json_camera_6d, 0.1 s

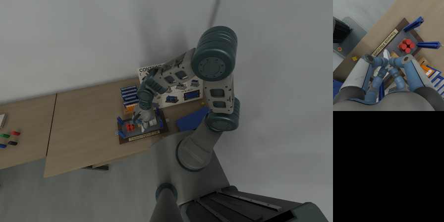R -134 63 717, -21 56 80, -26 -82 51, 10, tips 0 -15 156, 14 0 157, 0 14 157, -14 0 156. Base. Head -17 62. Camera 786, 0 -47 -88
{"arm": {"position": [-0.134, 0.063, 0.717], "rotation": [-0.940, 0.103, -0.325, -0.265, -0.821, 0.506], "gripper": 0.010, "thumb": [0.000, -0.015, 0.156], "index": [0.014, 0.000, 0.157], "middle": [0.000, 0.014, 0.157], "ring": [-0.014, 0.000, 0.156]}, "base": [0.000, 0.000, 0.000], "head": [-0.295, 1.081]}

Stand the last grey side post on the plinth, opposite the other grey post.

{"arm": {"position": [-0.131, 0.059, 0.720], "rotation": [-0.941, 0.102, -0.324, -0.264, -0.821, 0.507], "gripper": 0.000, "thumb": [0.000, 0.004, 0.144], "index": [-0.018, 0.000, 0.133], "middle": [0.000, -0.020, 0.132], "ring": [0.019, 0.000, 0.133]}, "base": [0.000, 0.000, 0.000], "head": [-0.295, 1.081]}
